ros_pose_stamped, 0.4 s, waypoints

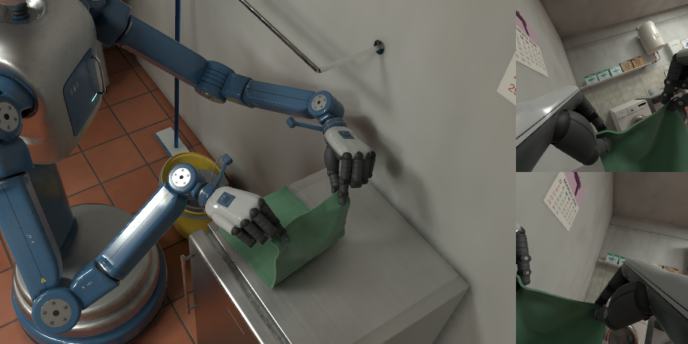R 784 -262 1057, 80 -16 -58, 46 -46 76, 0, tips 22 49 178, 24 70 177, 9 64 89, -14 61 79, -32 60 72. L 915 -103 1054, 19 -72 -67, -49 52 -70, 0, tips 19 -45 176, 25 -66 176, 9 -64 89, -14 -61 80, -32 -59 73. Camera 846 -1044 2176, -11 65 -75, 98 22 4
right_pose: {position: {x: 0.7838, y: -0.2620, z: 1.0565}, orientation: {x: 0.779, y: 0.429, z: 0.349, w: 0.296}}
right_gripper: {position: 0.0000}
right_thumb: {thumb_x: 0.0219, thumb_y: 0.0488, thumb_z: 0.1781}
right_index: {index_x: 0.0241, index_y: 0.0698, index_z: 0.1773}
right_middle: {middle_x: 0.0092, middle_y: 0.0638, middle_z: 0.0890}
right_ring: {ring_x: -0.0142, ring_y: 0.0612, ring_z: 0.0788}
right_little: {little_x: -0.0316, little_y: 0.0599, little_z: 0.0717}
left_pose: {position: {x: 0.9147, y: -0.1035, z: 1.0545}, orientation: {x: 0.271, y: -0.873, z: 0.406, w: 0.015}}
left_gripper: {position: 0.0000}
left_thumb: {thumb_x: 0.0188, thumb_y: -0.0453, thumb_z: 0.1757}
left_index: {index_x: 0.0254, index_y: -0.0658, index_z: 0.1762}
left_middle: {middle_x: 0.0090, middle_y: -0.0638, middle_z: 0.0891}
left_ring: {ring_x: -0.0144, ring_y: -0.0612, ring_z: 0.0795}
left_little: {little_x: -0.0317, little_y: -0.0593, little_z: 0.0725}

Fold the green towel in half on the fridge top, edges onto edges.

right_thumb: {thumb_x: 0.0230, thumb_y: 0.0683, thumb_z: 0.1723}
right_index: {index_x: 0.0269, index_y: 0.0562, index_z: 0.1723}
right_middle: {middle_x: 0.0092, middle_y: 0.0637, middle_z: 0.0891}
right_ring: {ring_x: -0.0146, ring_y: 0.0618, ring_z: 0.0788}
right_little: {little_x: -0.0306, little_y: 0.0597, little_z: 0.0720}
left_pose: {position: {x: 0.9146, y: -0.1034, z: 1.0546}, orientation: {x: 0.271, y: -0.873, z: 0.406, w: 0.015}}
left_thumb: {thumb_x: 0.0244, thumb_y: -0.0698, thumb_z: 0.1679}
left_index: {index_x: 0.0289, index_y: -0.0428, index_z: 0.1648}
left_middle: {middle_x: 0.0090, middle_y: -0.0639, middle_z: 0.0892}
left_ring: {ring_x: -0.0146, ring_y: -0.0615, ring_z: 0.0798}
left_little: {little_x: -0.0311, little_y: -0.0592, little_z: 0.0727}
